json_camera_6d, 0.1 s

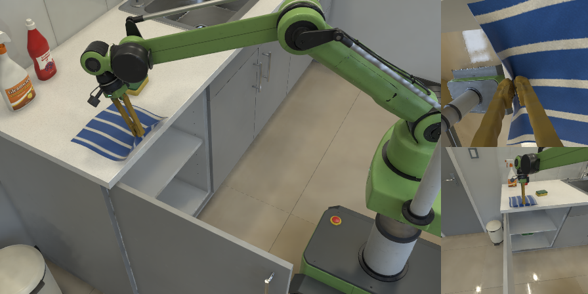R -253 -49 1418, 34 77 53, -80 -6 60, 1. Camera 1925, -1 -70 -72
{"arm": {"position": [-0.253, -0.049, 1.418], "rotation": [-0.492, 0.632, -0.599, -0.800, -0.056, 0.598], "gripper": 0.001}}

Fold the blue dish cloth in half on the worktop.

{"arm": {"position": [-0.270, -0.057, 1.425], "rotation": [-0.492, 0.632, -0.599, -0.799, -0.055, 0.598], "gripper": 0.001}}
